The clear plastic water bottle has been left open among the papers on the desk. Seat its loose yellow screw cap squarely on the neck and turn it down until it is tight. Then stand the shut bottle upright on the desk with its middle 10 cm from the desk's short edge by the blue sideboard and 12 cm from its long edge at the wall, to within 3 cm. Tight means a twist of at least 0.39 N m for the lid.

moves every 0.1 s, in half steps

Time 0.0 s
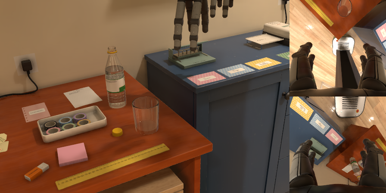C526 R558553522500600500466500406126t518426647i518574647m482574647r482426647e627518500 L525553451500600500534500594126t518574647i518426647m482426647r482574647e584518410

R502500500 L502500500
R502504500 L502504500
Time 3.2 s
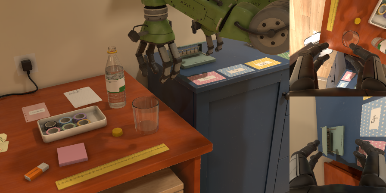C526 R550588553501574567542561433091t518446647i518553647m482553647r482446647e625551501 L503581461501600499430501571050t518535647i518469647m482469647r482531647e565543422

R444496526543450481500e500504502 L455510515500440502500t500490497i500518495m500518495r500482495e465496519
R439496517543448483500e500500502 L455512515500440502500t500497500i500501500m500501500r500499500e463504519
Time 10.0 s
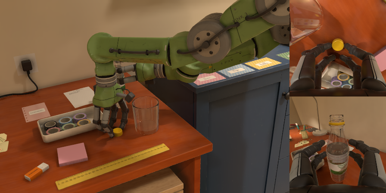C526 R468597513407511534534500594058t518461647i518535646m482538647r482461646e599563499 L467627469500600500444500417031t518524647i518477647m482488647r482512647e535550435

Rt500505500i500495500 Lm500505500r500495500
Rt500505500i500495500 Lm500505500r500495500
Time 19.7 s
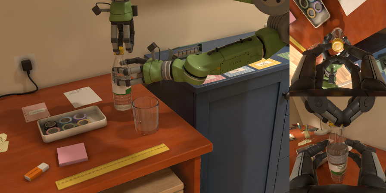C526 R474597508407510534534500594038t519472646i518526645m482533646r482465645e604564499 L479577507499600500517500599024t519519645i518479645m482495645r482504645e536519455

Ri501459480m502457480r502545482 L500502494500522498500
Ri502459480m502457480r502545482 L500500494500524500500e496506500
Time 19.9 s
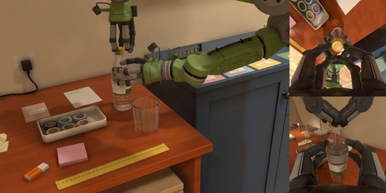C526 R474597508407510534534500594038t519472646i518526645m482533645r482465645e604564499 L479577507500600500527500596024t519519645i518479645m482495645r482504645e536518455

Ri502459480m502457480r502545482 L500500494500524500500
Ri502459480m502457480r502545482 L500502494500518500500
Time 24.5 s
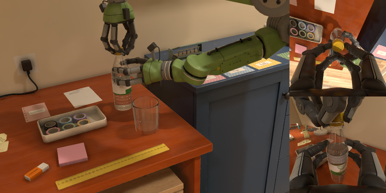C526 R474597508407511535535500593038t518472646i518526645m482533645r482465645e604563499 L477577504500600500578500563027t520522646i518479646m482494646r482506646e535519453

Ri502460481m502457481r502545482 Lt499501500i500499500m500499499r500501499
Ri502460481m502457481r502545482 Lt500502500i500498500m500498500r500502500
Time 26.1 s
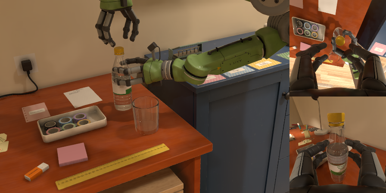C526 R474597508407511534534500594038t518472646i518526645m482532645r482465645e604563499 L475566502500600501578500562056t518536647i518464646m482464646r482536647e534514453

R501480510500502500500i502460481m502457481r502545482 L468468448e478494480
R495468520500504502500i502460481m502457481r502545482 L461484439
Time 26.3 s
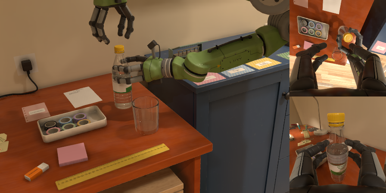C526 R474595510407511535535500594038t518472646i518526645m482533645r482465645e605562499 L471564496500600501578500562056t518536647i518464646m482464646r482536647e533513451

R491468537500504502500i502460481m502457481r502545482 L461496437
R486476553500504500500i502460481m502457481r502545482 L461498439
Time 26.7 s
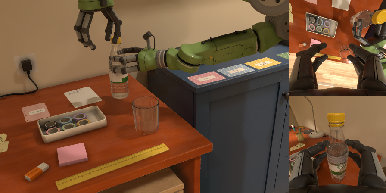C526 R471591520408511538538500593038t518472646i518526645m482533645r482465645e603561501 L463564485500600501578499562056t518536647i518464646m482464646r482536647e528513445

R482496580500508500500i502460481m502457480r502545481 L479498463
R482496580500508500500i502460481m502457480r502545481 L484498473
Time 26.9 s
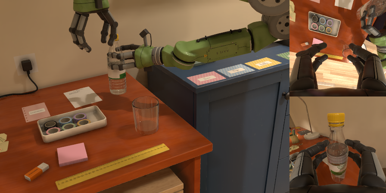C526 R468591531409511541541500591038t518472646i518526645m482533645r482465645e600561502 L460564481500600501578499562056t518536647i518464646m482464646r482536647e527512443

R482496580500508500500i502460481m502457480r502545481 L491498483
R482496580500506500500i502460482m502457481r502545482
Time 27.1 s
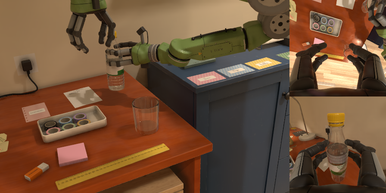C526 R466591539410511543544500590038t518472646i518526645m482533645r482465645e597561504 L459564479500600500578500562056t518536647i518464646m482464646r482536647e526512442

R484498577500506500500i502460482m502457481r502545482
R485500569500506500500i502460481m502457480r502545481
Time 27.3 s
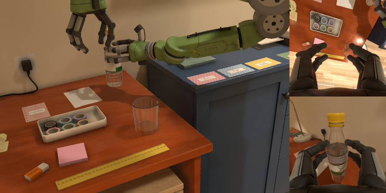C526 R464591547411511545545500589038t518472646i518526645m482533645r482465645e593561506 L459564479500600500578500562056t518536647i518464646m482464646r482536647e526512442

R486502561500506500500i502460481m502457480r502545481
R490506553500506500500i502460481m502457480r502545481
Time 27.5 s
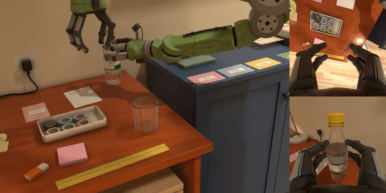C526 R463592552412511546546500589038t518472646i518526645m482533645r482465645e590561508 L459564480500600500578500562056t518536647i518464646m482464646r482536647e526512442

R493514543500506500500i502460482m502457481r502545482
R494520531i502460482m502457481r502545482
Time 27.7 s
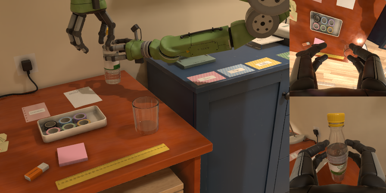C526 R461594558413511548549500587038t518472646i518526645m482533645r482465645e588561510 L459564480500600500578500562056t518536647i518464646m482464646r482536647e526512442

R497520518500504500500i502460481m502457480r502545481
R501518508i502460481m502457480r502545481
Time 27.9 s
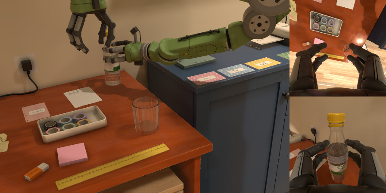C526 R461597560414511549550500587038t518472646i518526645m482533645r482465645e586562511 L459564480500600500578500562056t518536647i518464646m482464646r482536647e527512442

R502510500i502460482m502457481r502545482
R504508498i502460482m502457481r502545482
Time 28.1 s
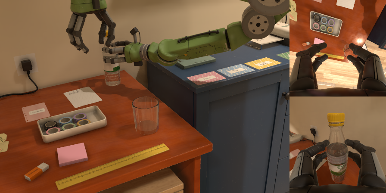C526 R461597560414510550550500587038t518472646i518526645m482533645r482465645e585562511 L459564479500600500578500562056t518536647i518464646m482464646r482536647e527512442

Ri502460482m502457481r502545482
Ri502460481m502457481r502545482
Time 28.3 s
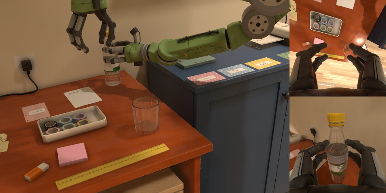C526 R461597560414510550550500587038t518472646i518526645m482533645r482465645e585562511 L459564479500600500578500562056t518536647i518464646m482464646r482536647e526512442

Ri502460481m502457481r502545482
Ri502460481m502457481r502545482
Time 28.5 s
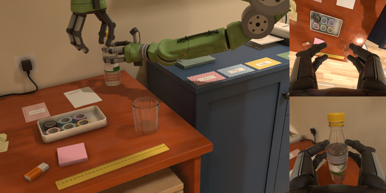C526 R460597560414510550550500587038t518472646i518526645m482533645r482465645e584562511 L459564479500600500578500562056t518536647i518464646m482464646r482536647e526512442

Rt500523493i501469488m501466488r501535489
Rt500508498i500489497m500488497r500513498
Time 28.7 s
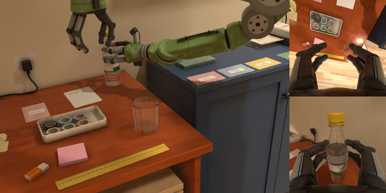C526 R460597560414510550550500587038t518472646i518526646m482533645r482465645e584562511 L459564479500600500578500562056t518536647i518464646m482464646r482536647e526512442

Rt500499500i500500501m500500501r500500501
Rt500499500i500501500m500501500r500499500
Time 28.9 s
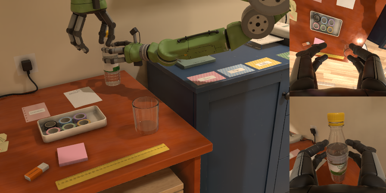C526 R460597560414510550550500587043t519469646i518528646m482535646r482462646e584562511 L459564479500600500578500562056t518536647i518464646m482464646r482536647e526512442

Rt500499500i500501500r500499500
Rt500499500m500500499
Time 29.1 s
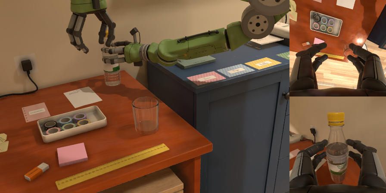C526 R460597560414510550550500587045t519468646i518529646m482536646r482461646e585562511 L459564479500600500578500562056t518536647i518464646m482464646r482536647e526512442

Rt499495499i500506499m500504500r500497500
Rt499487500i500516500m500511501r500490501
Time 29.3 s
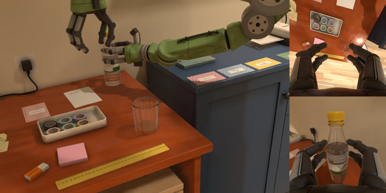C526 R461597560414510550550500587048t519466646i518531646m482537646r482460646e585562511 L459564479500600500578500562056t518536647i518464646m482464646r482536647e526512442

Rt500480499i500523499m500518500r500482500
Rt500482500i500521500m500518500r500482500
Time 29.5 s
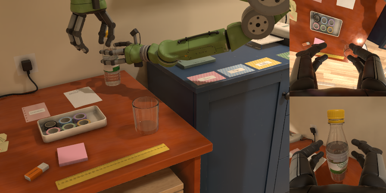C526 R461598560414511550550500587080t518451646i518547646m482550646r482448647e585562511 L459564480500600500578500562056t518536647i518464646m482464646r482536647e526512442

Rt500487500i500515500m500513500r500486500
Rm500506500r500494500
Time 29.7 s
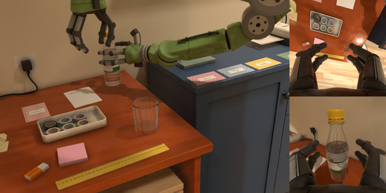C526 R461598560414511550550500587094t518445646i518555646m482557646r482441647e585562511 L459564479500600500578500562056t518536647i518464646m482464646r482536647e526512442

Rm500501500r500501500
hold
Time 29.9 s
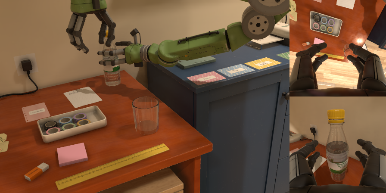C526 R461598560414511550550500587099t518442646i518558646m482558646r482439647e585562511 L459564479500600500578500562056t518536647i518464646m482464646r482536647e526512442

hold
hold
R502498498
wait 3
R504498498
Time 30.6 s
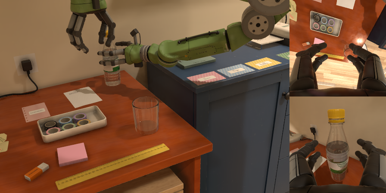C526 R461598560414511550550500587100t518442646i518558646m482558646r482441647e585562511 L459564479500600500578500562056t518536647i518464646m482464646r482536647e526512442

R512496493
R523492488
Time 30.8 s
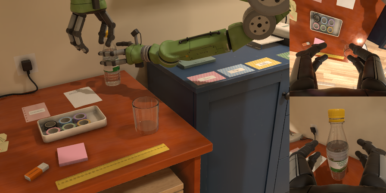C526 R462598559414511549550500587100t518442646i518558646m482558646r482441647e586563511 L459564480500600500578500562056t518536647i518464646m482464646r482536647e526512442

R537488479
R548486472
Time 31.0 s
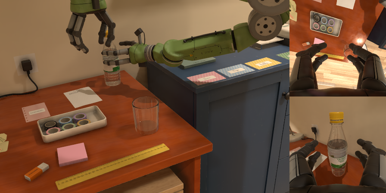C526 R466597557414511549550500587100t518442646i518558646m482558646r482441647e590563509 L459564480500600500578500562056t518536647i518464646m482464646r482536647e526512442

R558484468
R560482466
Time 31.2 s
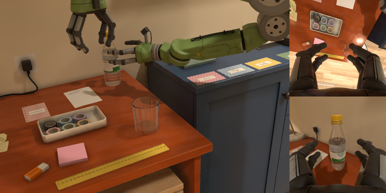C526 R472596554414511549550500587100t518442646i518558646m482558646r482441647e596563507 L459564479500600500578500562056t518536647i518464646m482464646r482536647e526512442

R556484468
R548486472
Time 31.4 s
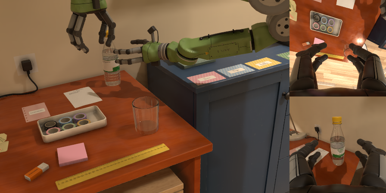C526 R477594551414511549550500587100t518442646i518558646m482558646r482441647e603563505 L459564479500600500578500562056t518536647i518464646m482464646r482536647e526512442

R537488479
R527492484
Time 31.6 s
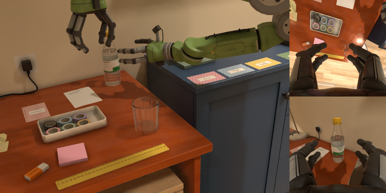C526 R481593548414511549550500587100t518442646i518558646m482558646r482441647e608563504 L459564479500600500578500562056t518536647i518464646m482464646r482536647e526512442

hold
R506498498
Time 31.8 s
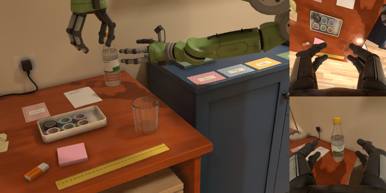C526 R482593548414511549550500587100t518442646i518558646m482558646r482441647e609563504 L459564479500600500578500562056t518536647i518464646m482464646r482536647e526512442

hold
hold
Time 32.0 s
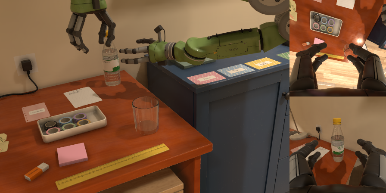C526 R482593548414511549550500587100t518442646i518558646m482558646r482441647e609563504 L459564479500600500578500562056t518536647i518464646m482464646r482536647e526512442

hold
hold
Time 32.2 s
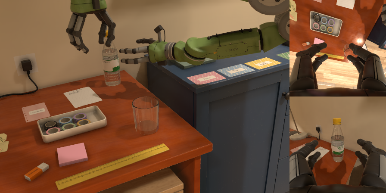C526 R482593548414511550550500587100t518442646i518558646m482558646r482441647e609563504 L459564479500600500578500562056t518536647i518464646m482464646r482536647e526512442

hold
hold
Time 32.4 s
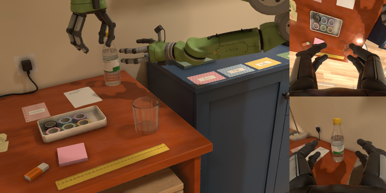C526 R482593548414511550550500587100t518442646i518558646m482558646r482441647e609563504 L459564479500600500578500562056t518536647i518464646m482464646r482536647e526512442

done
